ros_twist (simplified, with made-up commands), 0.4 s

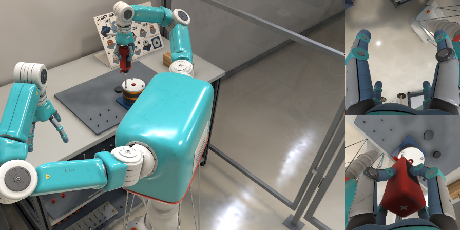R 338 -340 1147, -1 1 -100, -46 -89 0, 35, tips 0 -23 122, 25 0 122, 0 25 123, -23 0 122. L 321 270 1202, 0 0 -100, 0 -100 0, 126, tips 0 73 123, 73 0 123, 0 -73 123, -73 0 123. Base. Camera -266 888 1947, 21 -74 -64, -94 -33 6

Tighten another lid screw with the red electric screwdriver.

right_twist: {linear: {x: 0.000, y: 0.001, z: 0.010}, angular: {x: 0.00, y: -0.01, z: 0.01}}
right_gripper: {position: 0.020}
right_thumb: {thumb_x: 0.000, thumb_y: 0.000, thumb_z: 0.000}
right_index: {index_x: 0.000, index_y: 0.000, index_z: 0.000}
right_middle: {middle_x: 0.000, middle_y: 0.000, middle_z: 0.000}
right_ring: {ring_x: 0.000, ring_y: 0.000, ring_z: 0.000}
left_twist: {linear: {x: 0.000, y: 0.000, z: 0.000}, angular: {x: 0.00, y: 0.00, z: 0.00}}
left_gripper: {position: 0.126}
left_thumb: {thumb_x: 0.000, thumb_y: 0.000, thumb_z: 0.000}
left_index: {index_x: 0.000, index_y: 0.000, index_z: 0.000}
left_middle: {middle_x: 0.000, middle_y: 0.000, middle_z: 0.000}
left_ring: {ring_x: 0.000, ring_y: 0.000, ring_z: 0.000}
cmd_vel: {linear: {x: 0.000, y: 0.000}, angular: {z: 0.000}}
